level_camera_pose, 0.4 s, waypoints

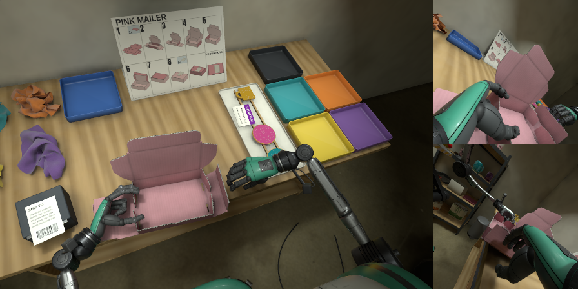R 176 775 331, -42 90 -11, -87 -43 -23, 43, tips 15 18 124, 21 76 125, 4 76 125, -12 77 122, -27 79 109. L -135 787 264, 94 12 32, 31 8 -95, 66, tips 17 -6 125, 23 -80 125, 8 -94 126, -10 -40 65, -22 -39 59. Base. Camera 1654, 11 84 53, 99 -13 0
R544694333458590489413457477043t500500500i500500500m500500500r500500500l500500500 L466697316594512532531508405066t500500500i500500500m500500500r500500500l500500500 B500500500

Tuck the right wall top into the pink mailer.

R543695333459591489412458477043t499500500 L466698316594511532531506405067t497501500m495499500
